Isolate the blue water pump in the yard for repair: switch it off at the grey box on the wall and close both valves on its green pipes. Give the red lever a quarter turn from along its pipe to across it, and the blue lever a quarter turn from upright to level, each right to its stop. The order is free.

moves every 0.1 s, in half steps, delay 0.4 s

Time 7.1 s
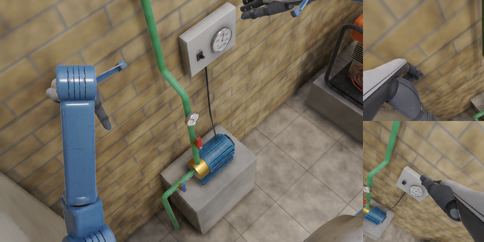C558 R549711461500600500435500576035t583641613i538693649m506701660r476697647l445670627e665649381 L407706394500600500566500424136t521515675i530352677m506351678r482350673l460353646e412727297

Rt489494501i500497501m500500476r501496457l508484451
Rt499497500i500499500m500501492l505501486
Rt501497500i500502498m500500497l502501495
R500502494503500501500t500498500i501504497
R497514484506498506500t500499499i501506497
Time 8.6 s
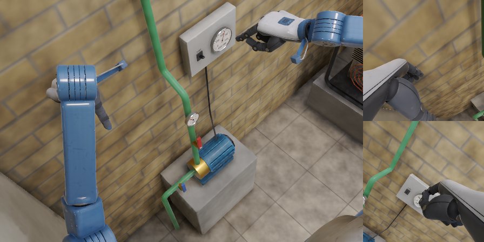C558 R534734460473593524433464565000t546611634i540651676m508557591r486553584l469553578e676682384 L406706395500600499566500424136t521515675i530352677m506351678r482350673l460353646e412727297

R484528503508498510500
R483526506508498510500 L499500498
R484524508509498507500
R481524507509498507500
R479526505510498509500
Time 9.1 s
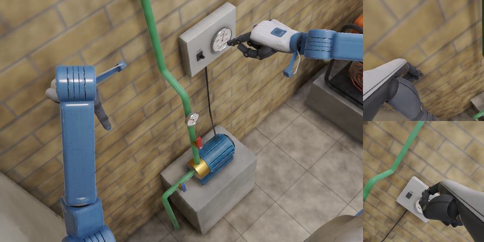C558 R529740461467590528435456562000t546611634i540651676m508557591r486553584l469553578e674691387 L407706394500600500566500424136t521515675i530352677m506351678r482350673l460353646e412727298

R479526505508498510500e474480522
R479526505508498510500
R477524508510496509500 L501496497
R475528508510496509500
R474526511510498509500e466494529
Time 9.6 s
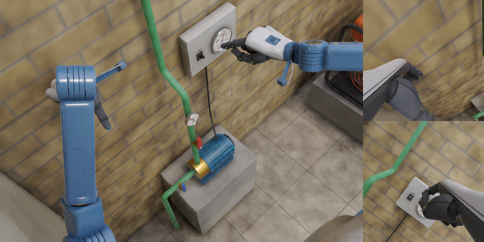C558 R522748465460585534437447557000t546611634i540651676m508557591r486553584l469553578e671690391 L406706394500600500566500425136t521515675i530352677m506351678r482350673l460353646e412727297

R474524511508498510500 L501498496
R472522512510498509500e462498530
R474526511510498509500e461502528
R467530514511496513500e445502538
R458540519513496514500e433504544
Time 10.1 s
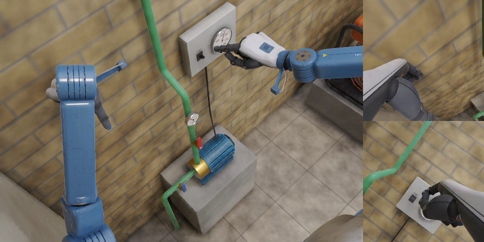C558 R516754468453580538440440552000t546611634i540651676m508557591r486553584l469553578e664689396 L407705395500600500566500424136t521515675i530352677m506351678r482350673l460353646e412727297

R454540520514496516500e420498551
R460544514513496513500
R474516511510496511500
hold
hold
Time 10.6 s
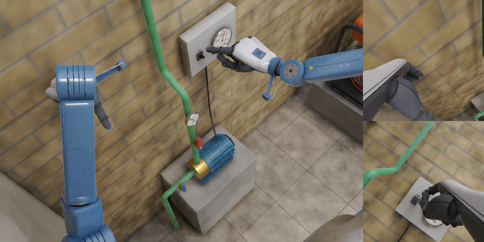C558 R507763473445571544445430545000t546611634i540651676m508557591r486553584l469553578e652689404 L407706394500600500566500424136t521515675i530352677m506351678r482350673l460353646e412727297

R501494497500502500500
hold
hold
hold
hold
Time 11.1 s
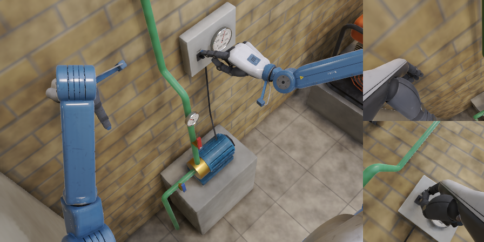C558 R503765475441566546448425541000t546611634i540651676m508557591r486553584l469553578e646689407 L407705394500600500566500424136t521515675i530352677m506351678r482350673l460353646e412727297

R501494496
R502492493
hold
hold
hold
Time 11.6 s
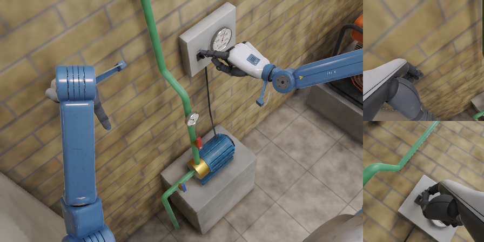C558 R503765475441566546448425541000t546611634i540651676m508557591r486553584l469553578e646688408 L406706394500600500566500424136t521515675i530352677m506351678r482350673l460353646e412727297

hold
R499512498
R500526500
R503538501
R502536499
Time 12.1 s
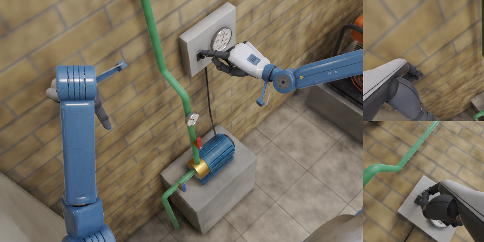C558 R503765475441566546448425541000t546611634i540651676m508557591r486553584l469553578e646688407 L407706394500600500566500424136t521515675i530352677m506351678r482350673l460353646e412727297

R501534497i500504497
R499526496i501506497
R499516498i501504497
Ri501503497
Ri501502497
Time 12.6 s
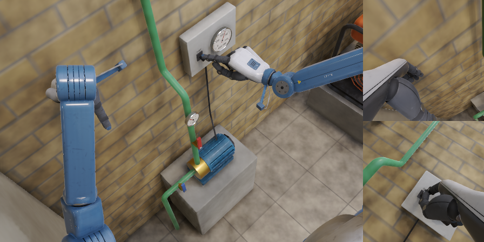C558 R503773475440566546448424540000t546611634i540652676m508557591r486553584l469553578e640687410 L406706394500600500566500424136t521515675i530352677m506351678r482350673l460353646e412727297

Ri500501496
R497500499i500502496
Ri500499498
Ri500497500
Ri500496502
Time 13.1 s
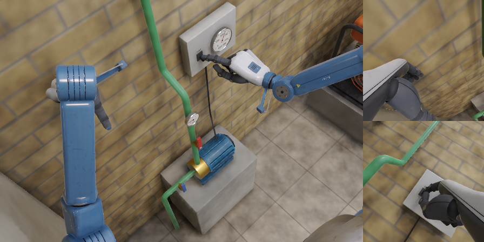C558 R503775475440565546449424540000t546611634i541659670m508557591r486553584l469553578e637686411 L407706394500600500566500424136t521515675i530352677m506351678r482350673l460353646e412727297

Ri500496502
Ri500496502
Ri500496502
Ri500496503
Ri499496503
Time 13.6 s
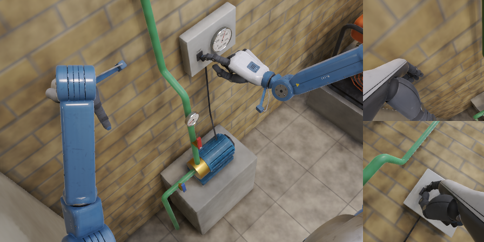C558 R503775475440566546448425541000t546611634i541659669m508557591r486553584l469553578e637686411 L406706394500600500566500424136t521515675i530352677m506351678r482350673l460353646e412727297

Ri499495503
hold
hold
Ri499495502
hold
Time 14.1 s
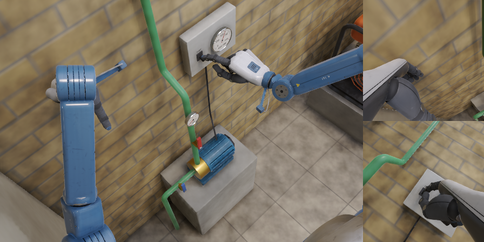C558 R504775475440565546449424540000t546611634i541658671m508557591r486553584l469553578e637686411 L407706394500600500566500424136t521515675i530352677m506351678r482350673l460353646e412727297

R502500495i499494503e485492505
R514500478e492480501
R532502459e506476494
R556504436i500494502
R573502422i501500500e578512462
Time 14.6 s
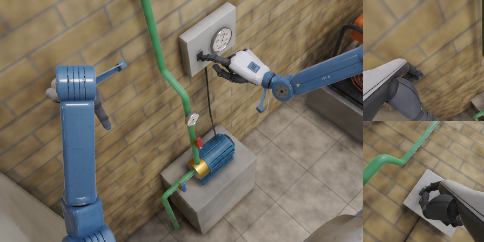C558 R504775475440565546449424540000t546611634i541658671m508557591r486553584l469553578e637686411 L407706394500600500566500424136t521515675i530352677m506351678r482350673l460353646e412727297

R581506415i501503499
R578510418i500504498
R567516430e584548448
R556520441
R549518447i500501500e575566440
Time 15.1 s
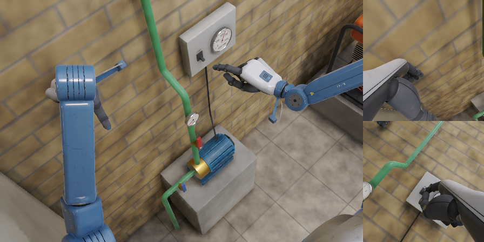C558 R519777458441566547448425541000t546611634i541654673m508557591r486553584l469553578e653687403 L407706394500600500566500424136t521515675i530352677m506351678r482350673l460353646e412727298

R543518453
R538514457
R535514460
R535514460
R541522454
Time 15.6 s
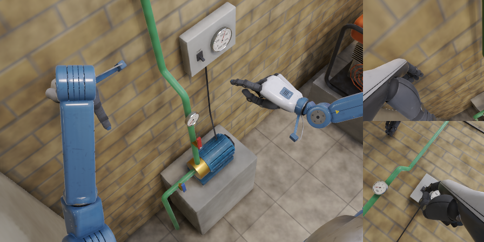C558 R531782446441566546448425541000t546611634i541656672m508557591r486553584l469553578e675704387 L406706394500600500566500424136t521515675i530352677m506351678r482350673l460353646e412727297

R553536439
R563550425497500499500e549560396
R565558418e541548399
R557562419e530538416
R547572420
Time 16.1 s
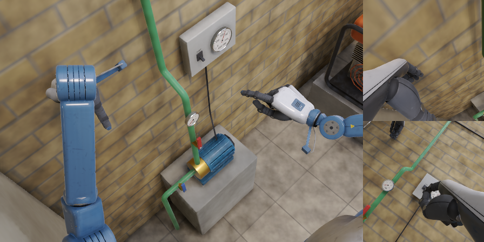C558 R541788436442567546447425541000t546611634i541656672m508557591r486553584l469553578e690724365 L406706394500600500566500424136t521515675i530352677m506351678r482350673l460353646e412727297

R533582423499500498500e510530454
R519586426
R499588430497500497500
R478588438
R454578446497500497500
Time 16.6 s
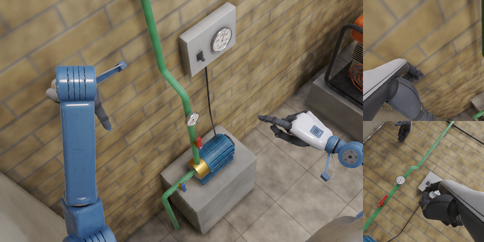C558 R555805416443567546447426542000t546611634i541656672m508557591r486553584l469553578e698734342 L407706394500600500565500424136t521515675i530352677m506351678r482350673l460353646e412727298

R430566456496502495500
R410554467496502495500e443618471
R395540479496500495500
R389530492496500495500
R385518504496500495500e418586537
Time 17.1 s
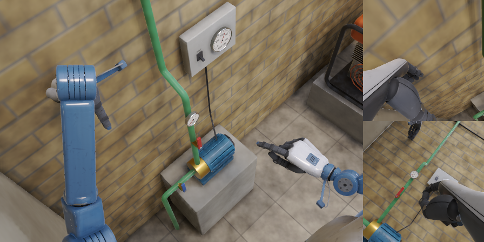C558 R548826402445569547446428543000t546611634i541656672m508557591r486553584l469553578e692754333 L407706394500600500566500424136t521515675i530352677m506351678r482350673l460353646e412727298

R386510514496500495500
R386504520498500494500
R388502524496500495500e406556571
R390502532496502495500e403548574
R398502542496502495500
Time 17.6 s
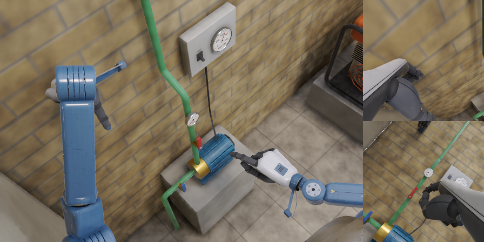C558 R521835401449573546444432546000t546611634i541656672m508557591r486553584l469553578e673779336 L406706394500600500566500425136t521515675i530352677m506351678r482350673l460353646e412727298

R413504547498502494500
R433506546e428518555
R456506538499500496500
R476502527
R490498514
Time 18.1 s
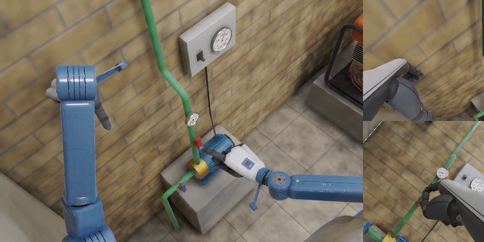C558 R495837410454576545441436549000t546611634i541656672m508557591r486553584l469553578e650791350 L406706394500600500566500424136t521515675i530352677m506351678r482350673l460353646e412727298

hold
hold
hold
R511494509
R524492519
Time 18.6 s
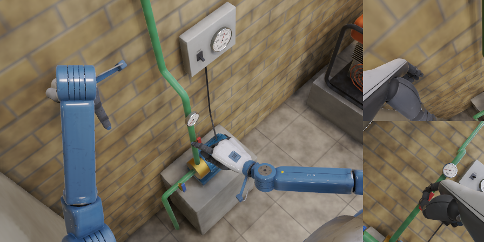C558 R488839416455577545440437550000t546611634i541656672m508557591r486553584l469553578e643792356 L407706394500600500566500424136t521515675i530352677m506351678r482350673l460353646e412727298

R536492530
R543494534
R547502537
R544512536
R538524531e511494494
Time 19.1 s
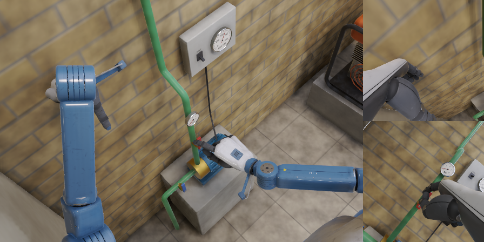C558 R492838419455577545440437549000t546611634i542656672m508557591r486553584l469553578e646789357 L406706394500600500566500424136t521515675i530352677m506351678r482350673l460353646e412727298

R534532526i498499500
R528538520
R521538512i497498501
R512536504
R506528500i498497502
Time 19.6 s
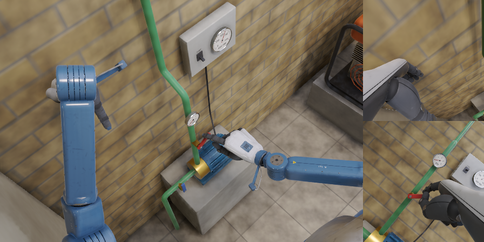C558 R503843428455577544440437549000t546611634i542657672m508557591r486553584l469553578e652786356 L407706394500600500566500424136t521515675i530352677m506351678r482350673l460353646e412727298

R501518497i499496501
hold
Ri500493503
Ri500492503
Ri499491504
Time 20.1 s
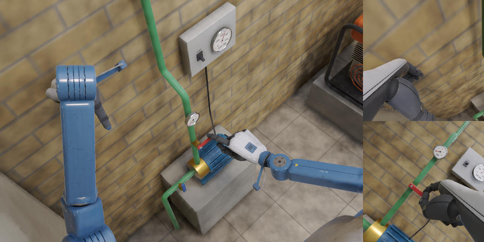C558 R505850430454577545441436549000t546611634i540661670m508557591r486553584l469553578e651791349 L407705394500600500566500424136t521515675i530352677m506351678r482350673l460353646e412727298

R505498490497502497500i499489504
R514488474494502496500i499488504
R518484449494502494500i499487505e532464531
R512490420491502493500
R493506405489502491500i501500500
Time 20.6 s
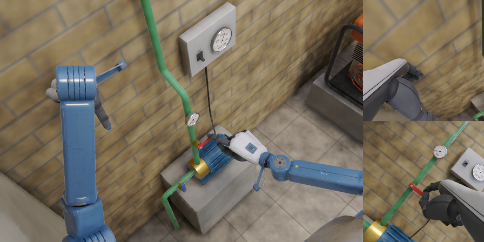C558 R505850430454577545441436549000t546611634i541661670m508557591r486553584l469553578e651791348 L407706394500600500566500424136t521515675i530352677m506351678r482350673l460353646e412727298

R465528406489502491500i501506498
R444546418489500493500i501507497e449540488
R433560428492500494500
R430564439492500496500e427552479
R431566448492502496500i500501500
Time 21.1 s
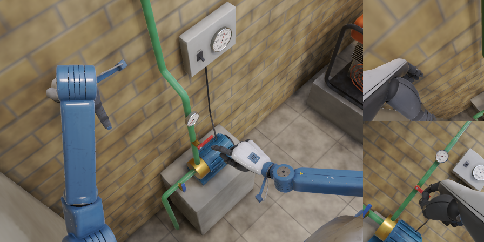C558 R506851412459582540439443555000t546611634i541651674m508557591r486553584l469553578e655788349 L407705394500600500566500424136t521515675i530352677m506351678r482350673l460353646e412727298

R434566455492502496500
R431570460492502496500
R430576463492500496500e413540479
R429578467492500496500
R433582472492500496500
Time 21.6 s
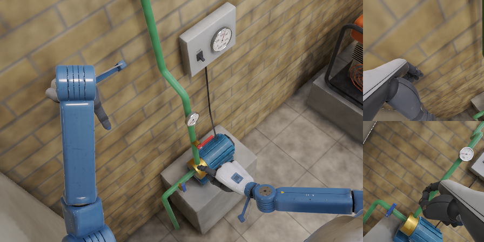C558 R489868398463586535438449560000t546611634i541656672m508557591r486553584l469553578e638801342 L406706394500600500566500424136t521515675i530352677m506351678r482350673l460353646e412727298

R435584478492502496500e406530479
R445580487492502496500
R454572495492502494500
R472560503492502494500
R486542509492502496500
